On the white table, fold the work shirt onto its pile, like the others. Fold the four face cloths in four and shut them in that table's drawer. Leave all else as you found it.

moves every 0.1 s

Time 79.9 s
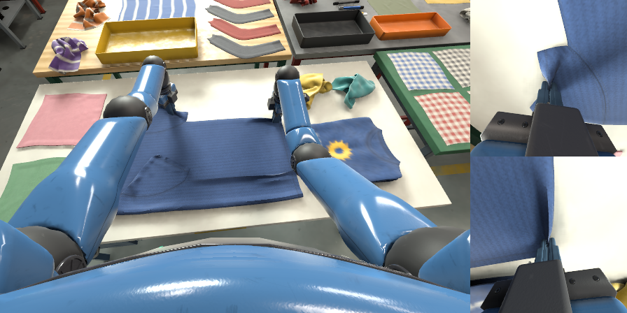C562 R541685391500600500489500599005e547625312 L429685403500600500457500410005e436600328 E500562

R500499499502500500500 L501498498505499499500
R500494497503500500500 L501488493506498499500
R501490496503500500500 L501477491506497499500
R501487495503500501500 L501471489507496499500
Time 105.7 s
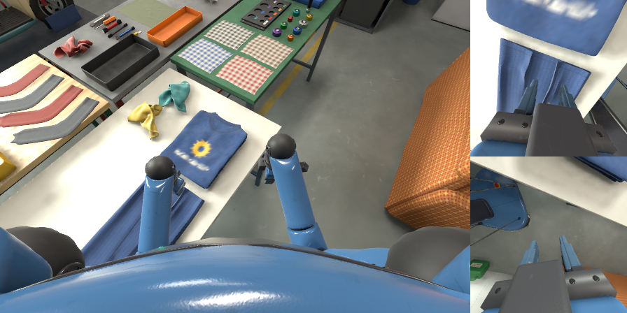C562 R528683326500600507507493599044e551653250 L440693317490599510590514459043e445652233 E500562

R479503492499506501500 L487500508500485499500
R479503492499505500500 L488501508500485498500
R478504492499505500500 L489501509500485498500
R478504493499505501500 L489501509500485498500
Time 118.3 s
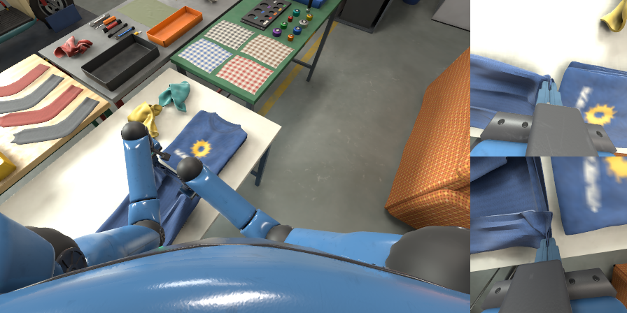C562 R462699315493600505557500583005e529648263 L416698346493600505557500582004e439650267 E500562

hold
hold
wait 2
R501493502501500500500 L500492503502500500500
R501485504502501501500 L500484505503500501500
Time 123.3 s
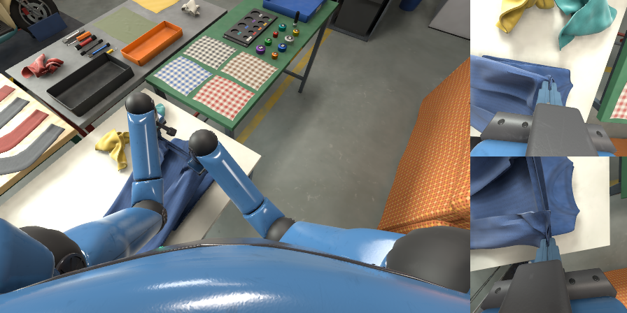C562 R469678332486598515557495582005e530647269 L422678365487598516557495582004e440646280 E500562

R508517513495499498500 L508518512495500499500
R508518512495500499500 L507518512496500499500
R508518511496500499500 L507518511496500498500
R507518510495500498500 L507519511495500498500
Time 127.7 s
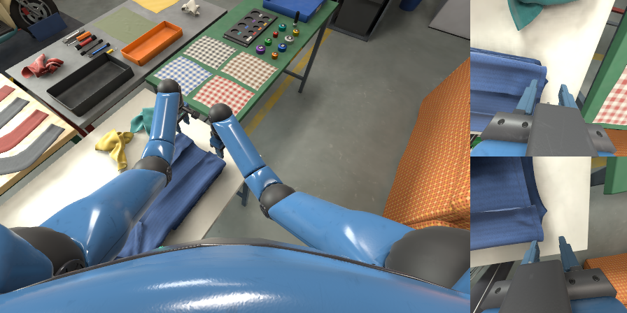C562 R487693357501600499557500582041e527638288 L441693388497600507557496582044e444631305 E500562

hold
hold
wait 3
R500500500 L500499499
hold
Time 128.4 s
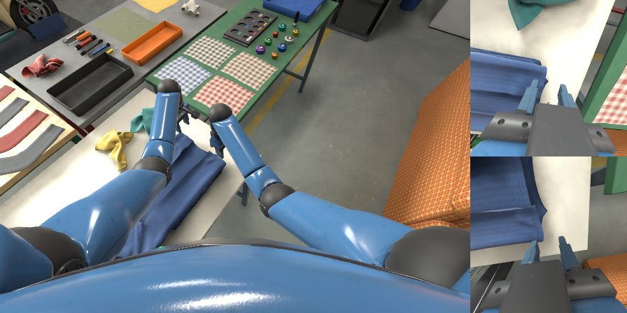C562 R487693357501600499557500582041e527638288 L441693388497600507557496582042e444631304 E500562

hold
hold
B497502500
B492505500
B487509500
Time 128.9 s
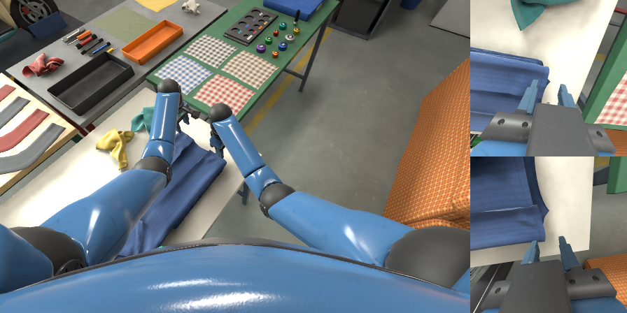C562 R487694356501600499557500582041e527638288 L440694388497600506557497582042e443631304 E500562

B481513500
B476517501
B472520501
B468523500
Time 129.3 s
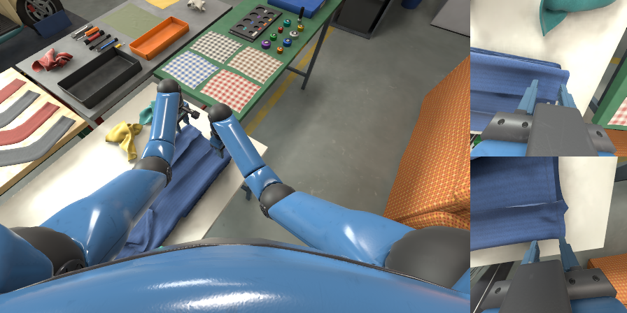C562 R487693357501600499557500582041e528638290 L440693388497600506557496582042e445631306 E500562

B464525500
B460527501
B458529501
B456530500
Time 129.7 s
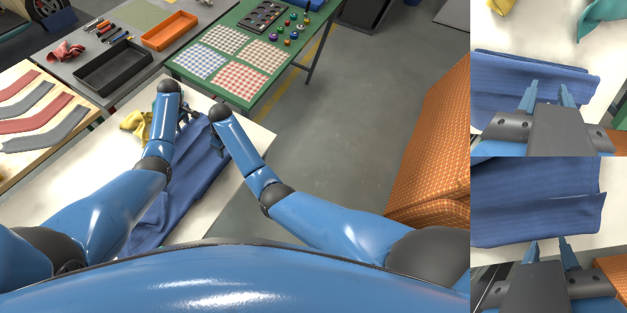C562 R487693357501600499557500582041e528638291 L440693388497600506557496582042e445631307 E500562

B454531500
B452533501
B453533501
B453532501
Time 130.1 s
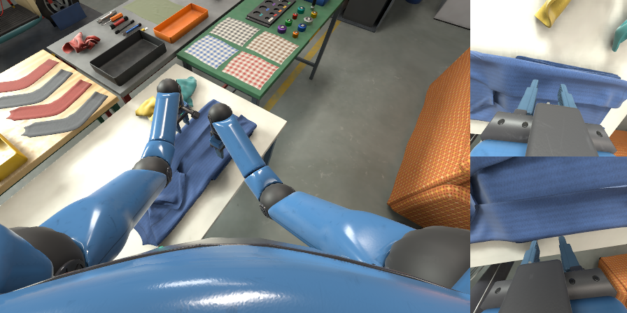C562 R487693357501600499557500582041e527638289 L440693388497600507557496582042e444631305 E500562

B454532501
B456531500
B459529500
B461527501
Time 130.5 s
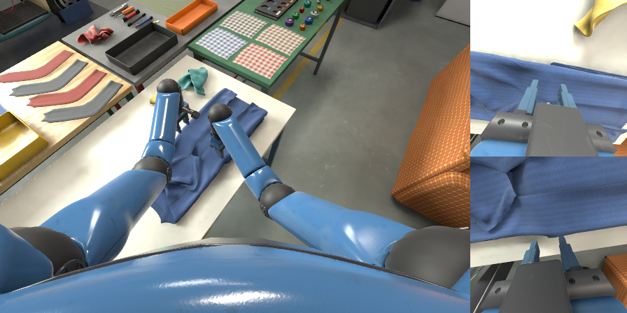C562 R487693357501600499557500582041e529638291 L441693388497600507557496582042e446631307 E500562

B464524501
B468522500
B473519500
B478516500
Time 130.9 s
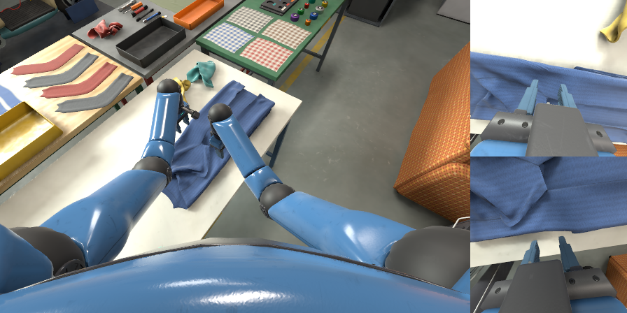C562 R487693357501600499557500582041e528638291 L441693389497600507557496582042e445631306 E500562

B482512500
B487508500
B493505500
hold
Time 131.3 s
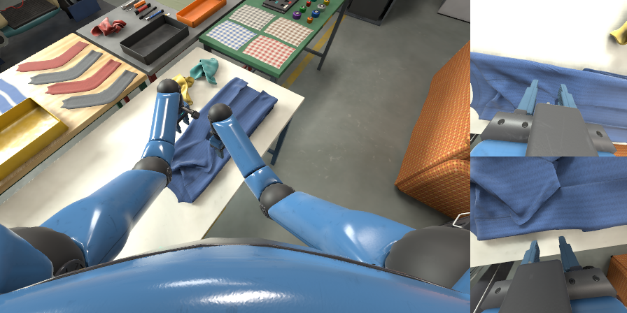C562 R487693357501600499557500582041e528638289 L441693389497600507557496582042e444631305 E500562

hold
hold
hold
hold
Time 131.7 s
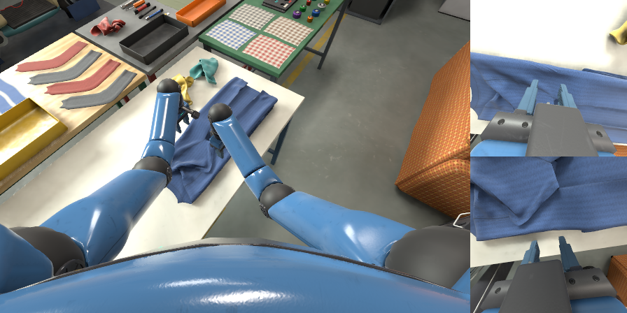C562 R487693357501600499557500582041e527638288 L440693388497600506557496582042e444631304 E500562

hold
B498501500
B490506500
B481513500
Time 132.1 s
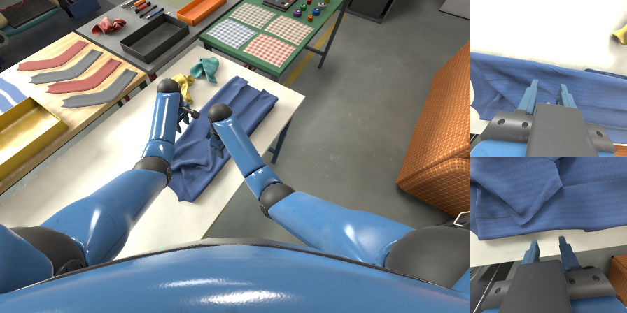C563 R486694356501600499557501582041e527638288 L440694387497600506557497582042e443631304 E500562

B475517499
B477515500
B486509500
hold
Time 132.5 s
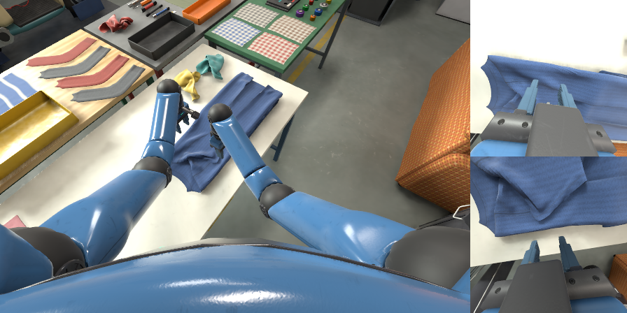C562 R488692358502600500557499582041e530638292 L442692390498600507557495582042e446631308 E500562

hold
hold
hold
hold
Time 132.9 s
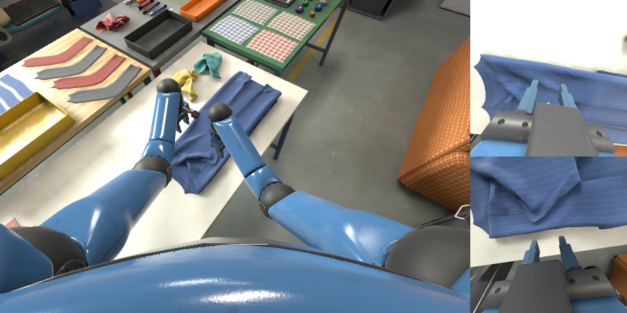C563 R486694356501600499557501582041e526638286 L440694387497600506557497582042e442631302 E500562

hold
hold
hold
hold
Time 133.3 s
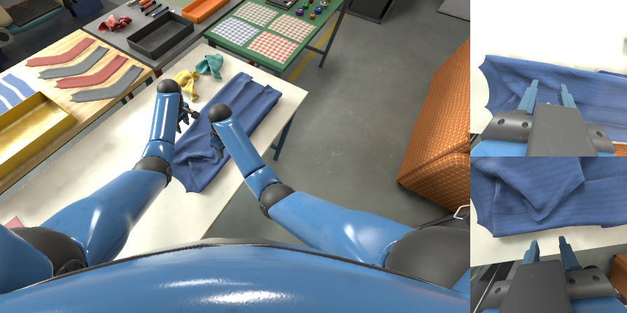C562 R487693357501600499557500582041e527638289 L441693388497600507557496582042e444631305 E500562

R500501501500500500504 L500501501
R493500492 L494500492
R485499482501500500500 L488499481500500499500
R477500474502500500500 L482500471500500498500
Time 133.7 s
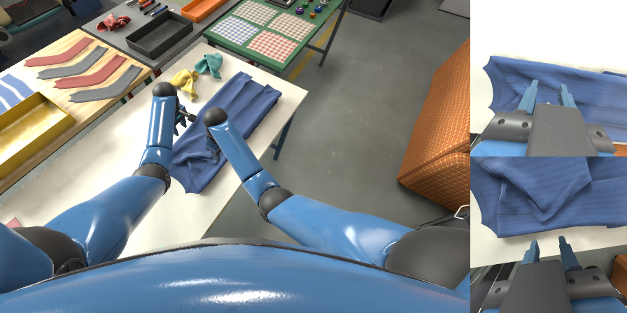C562 R482693352501600500557499582044e526639286 L437693383498600506557496582042e442634300 E500562

R472502469502500500505 L478502467500500498504
R472505470502500500500 L478505468499500498500
R474507473502500500497 L480507471499500498500
R477508475502501501500 L482509474499500498500
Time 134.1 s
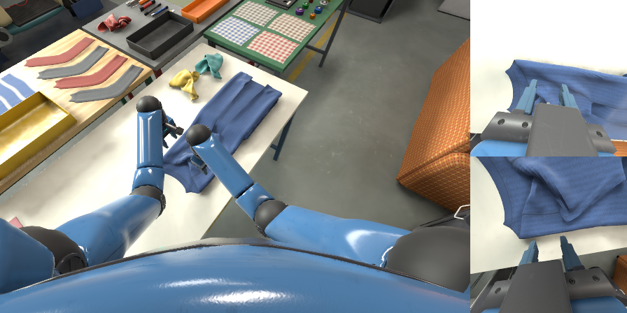C562 R472695340502600503557496582046e524642279 L429695371501600506557494582046e439642288 E500562

R479509476502501501500 L483510475499501498500
R480510478502500500508 L485510477499501498500
R482512480502500500500 L487512479499500498500
R485518482502500500500 L488519482499500498500
